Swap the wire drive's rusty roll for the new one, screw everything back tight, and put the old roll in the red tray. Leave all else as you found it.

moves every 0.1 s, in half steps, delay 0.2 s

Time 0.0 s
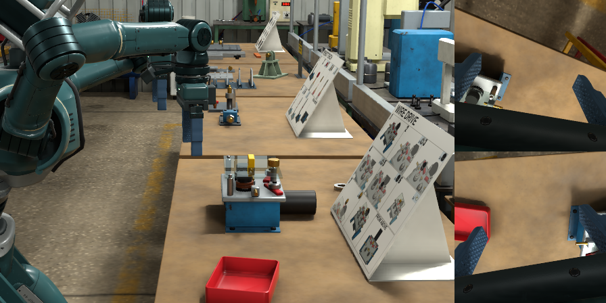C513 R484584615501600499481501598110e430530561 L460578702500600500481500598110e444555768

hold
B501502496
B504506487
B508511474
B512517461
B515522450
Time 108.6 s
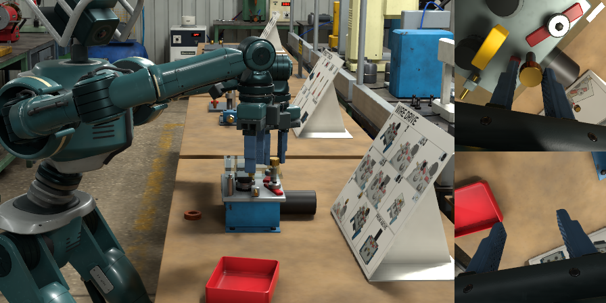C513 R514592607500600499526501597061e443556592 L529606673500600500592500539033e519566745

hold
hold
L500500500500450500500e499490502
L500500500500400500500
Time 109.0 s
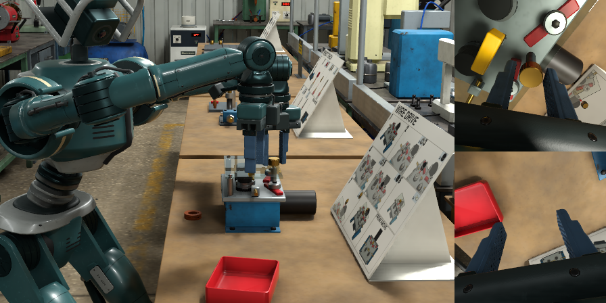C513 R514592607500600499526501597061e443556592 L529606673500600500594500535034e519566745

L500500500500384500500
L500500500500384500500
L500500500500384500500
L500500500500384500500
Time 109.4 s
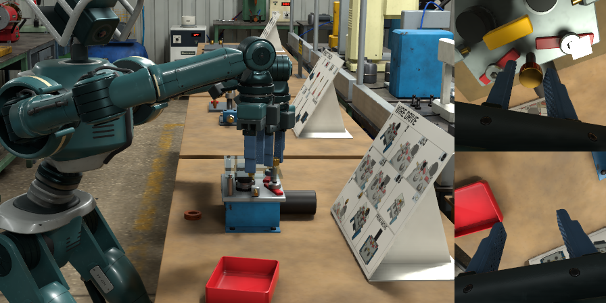C513 R515592607500600499526501597061e443556592 L528606674500600500548500588034e519565746

L500500500500384500500
L500500500500384500500
L500500500500384500500e497486503
L500500500500384500500
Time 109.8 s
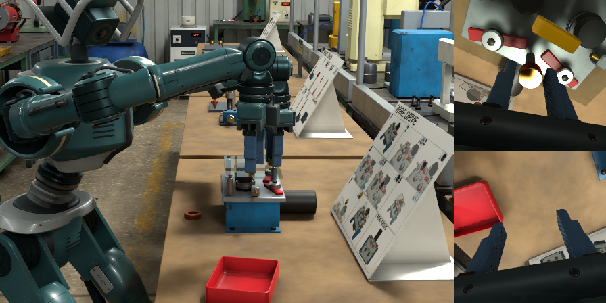C513 R515592607500600499526501597061e443556592 L527606673500600500462500592034e519564746

L500500500500384500500
L500500500500384500500
L500500500500384500500
L500500500500384500500
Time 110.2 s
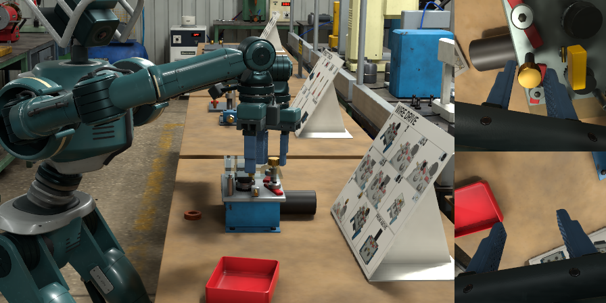C513 R514592607500600499526501597061e443556592 L527607672500600500404500527034e518561746

L500500500500382500500
L500500500500384500500
L500500500500386500500e497482501
L500500500500382500500
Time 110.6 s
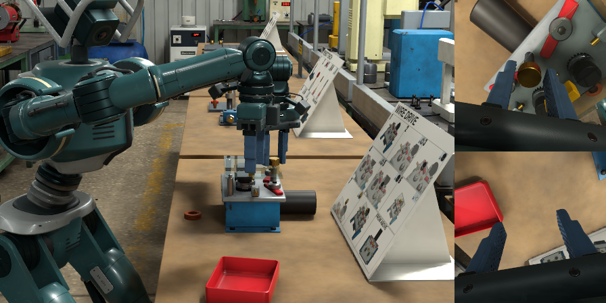C513 R515592607500600499526501597061e443556592 L528606671499600500419499442034e518560746

L500500500501384498500
L500500500500384500500
L500500500500384500500
L502500501500392500466
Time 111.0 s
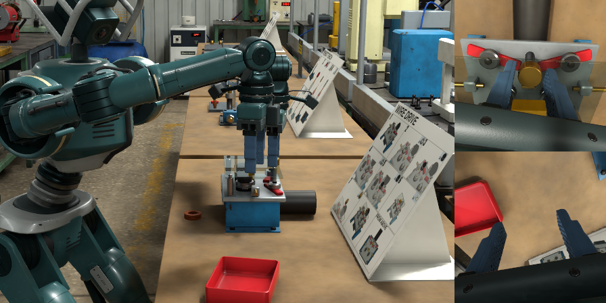C513 R515592607500600499526501597061e443556592 L529607671500600500494500400034e517556747

L500500500500438500500
L500500500500492500500
L498500499500552500500
L498500499500596500500
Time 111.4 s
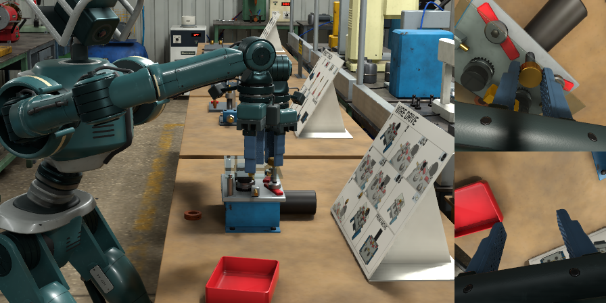C513 R514592607500600499526501597061e443556592 L529607672500600500552500415025e516554747

L499500497500614500500
L499500497500616500500
L499500497500616500500e501506498
L499500497500618500500
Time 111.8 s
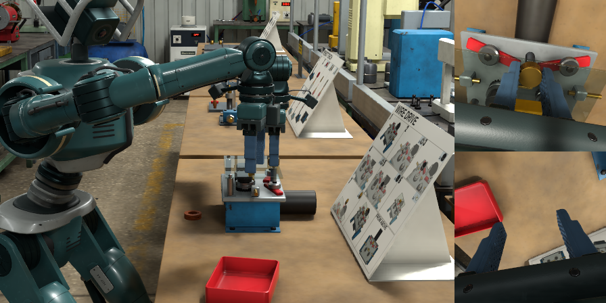C513 R515592607500600499526501597061e443556592 L529607671500600500484500401025e517557747

L498500499500618500500
L498500499500616500500
L499500497500616500500
L499500497500616500500
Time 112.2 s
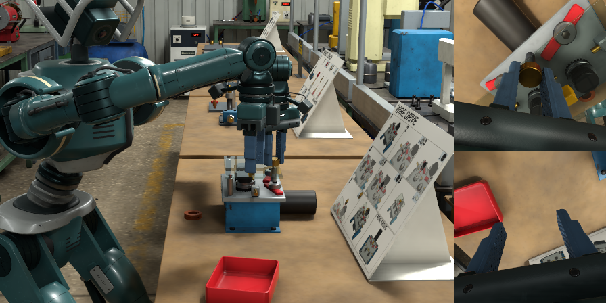C513 R515592607500600499526501597061e443556592 L528607671500600500413500451025e518559747

L499500497500616500500
L499500497500616500500
L499500497500614500500
L498500499500616500500
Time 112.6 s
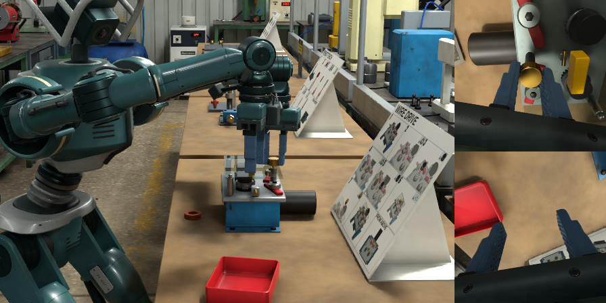C513 R515592607500600499526501597061e443556592 L527607672500600500407500536025e518562746

L498500499500616500500e501502498
L498500499500616500500e501500498
L498500499500616500500
L498500499500616500500
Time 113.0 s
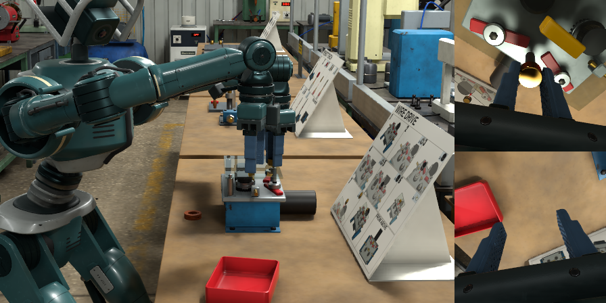C513 R515592607500600499526501597061e443556592 L527607673500600500470500595025e519563746

L498500499500616500500
L498500499500616500500
L498500499500616500500
L498500499500608500515
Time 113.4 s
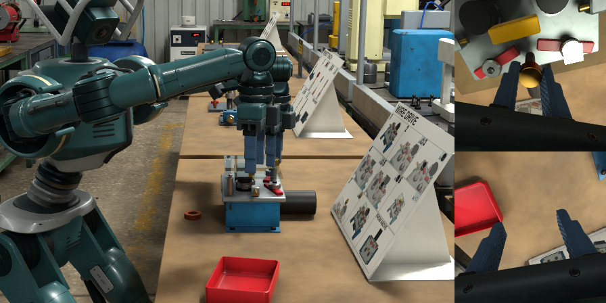C513 R515592607500600499526501597061e443556592 L528607674500600500555500584025e519565746

L498500499500568500509
hold
hold
hold
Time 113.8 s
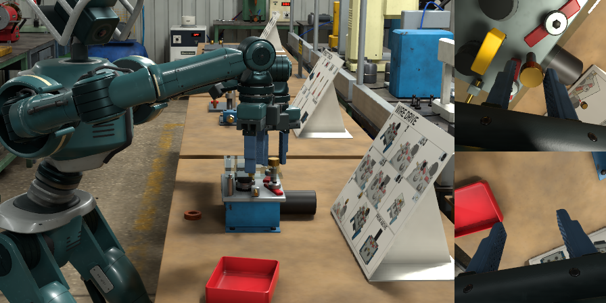C513 R514592607500600499526501597061e443556592 L529607673500600500594500535034e519566745

hold
L500500500500450500500
L500500500500400500500
L500500500500386500500
L500500500500384500500e497488503
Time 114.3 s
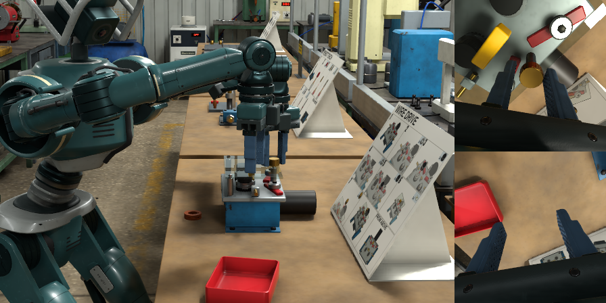C513 R515592607500600499526501597061e443556592 L529607674500600500581500559034e519566745

Re501498503 L500500500500384500500
L500498500500382500500
L500498500500384500500
L500502500500384500500
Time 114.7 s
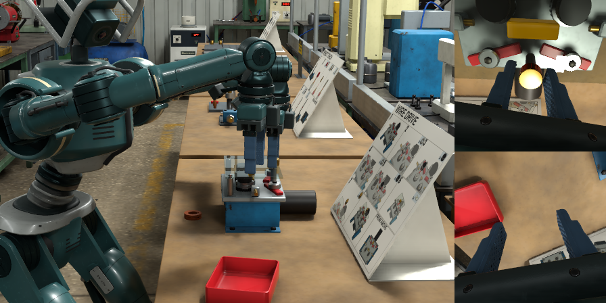C513 R515592607500600499526501597061e443556593 L527607673500600501505499600034e518564746

L501500498498384499500
L500500500498386499500
L502500501500384500500
L502500501500382500500
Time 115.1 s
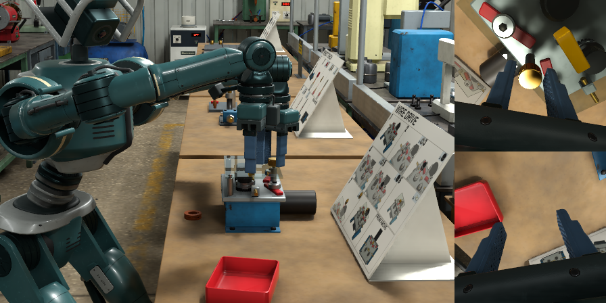C513 R515592607500600499526501597061e443556592 L527607672500600500425500567034e518562746

L501500498500384500500
L500500500500384500500
L500500500500382500500e497484501
L500500500500384500500e497482501
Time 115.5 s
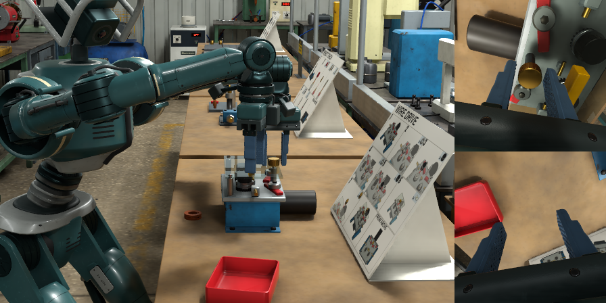C513 R514592607500600499526501597061e443556592 L527607671500600500401500483034e518561746

L500500500500384500500e496486500
L498500499500384500500
L500500500500384500500
L500498500500384500500
